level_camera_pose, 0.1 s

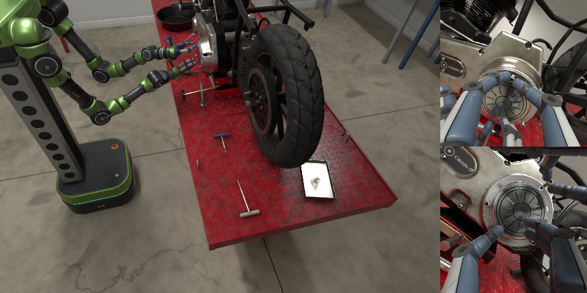R -126 937 1426, 88 -34 32, -2 -71 -71, 33, tips 0 -26 145, 12 24 147, -12 24 146. L -123 835 1426, 91 -6 40, 38 -23 -90, 47, tips 0 6 144, 12 -13 147, -12 -102 130. Base. Camera 1906, 2 76 65, 100 -2 0
R468734607588466532498429429033t500500500i500500500m500500500 L469709606591494540538477410047t500500500i500500500m500500500 B500500500

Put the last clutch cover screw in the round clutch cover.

L471709607592494540538477410032t500497499i500505498m500498499
